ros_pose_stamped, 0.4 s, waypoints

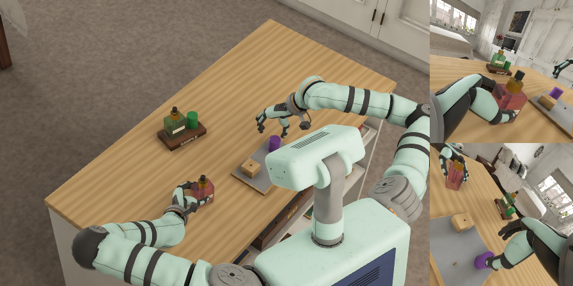R 541 -229 103, 0 1 -100, 81 59 0, 50, tips 13 8 104, 18 70 106, 3 71 105. L 503 33 39, 1 -92 -40, -100 0 0, 34, tips 13 -16 104, 18 -63 106, 4 -63 105. Base. Camera -473 699 1544, 55 -39 -74, -55 -83 4
right_pose: {position: {x: 0.5407, y: -0.2292, z: 0.1026}, orientation: {x: -0.452, y: -0.892, z: -0.003, w: 0.003}}
right_gripper: {position: 0.0497}
right_thumb: {thumb_x: 0.0129, thumb_y: 0.0083, thumb_z: 0.1045}
right_index: {index_x: 0.0179, index_y: 0.0704, index_z: 0.1056}
right_middle: {middle_x: 0.0030, middle_y: 0.0706, middle_z: 0.1052}
left_pose: {position: {x: 0.5026, y: 0.0330, z: 0.0390}, orientation: {x: 0.593, y: -0.591, z: 0.389, w: 0.384}}
left_gripper: {position: 0.0344}
left_thumb: {thumb_x: 0.0134, thumb_y: -0.0157, thumb_z: 0.1041}
left_index: {index_x: 0.0177, index_y: -0.0625, index_z: 0.1056}
left_middle: {middle_x: 0.0038, middle_y: -0.0630, middle_z: 0.1052}
base: {forward: 0.0000, left: 0.0000, turn_left: 0.000}

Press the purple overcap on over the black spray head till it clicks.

right_pose: {position: {x: 0.5442, y: -0.2486, z: 0.0837}, orientation: {x: -0.453, y: -0.892, z: -0.001, w: 0.002}}
right_gripper: {position: 0.0499}
right_thumb: {thumb_x: 0.0128, thumb_y: 0.0086, thumb_z: 0.1045}
right_index: {index_x: 0.0180, index_y: 0.0704, index_z: 0.1057}
right_middle: {middle_x: 0.0031, middle_y: 0.0713, middle_z: 0.1051}
left_pose: {position: {x: 0.5027, y: 0.0328, z: 0.0385}, orientation: {x: 0.593, y: -0.591, z: 0.389, w: 0.385}}
left_gripper: {position: 0.0194}
left_thumb: {thumb_x: 0.0145, thumb_y: -0.0389, thumb_z: 0.0980}
left_index: {index_x: 0.0172, index_y: -0.0483, index_z: 0.1022}
left_middle: {middle_x: 0.0035, middle_y: -0.0535, middle_z: 0.1026}
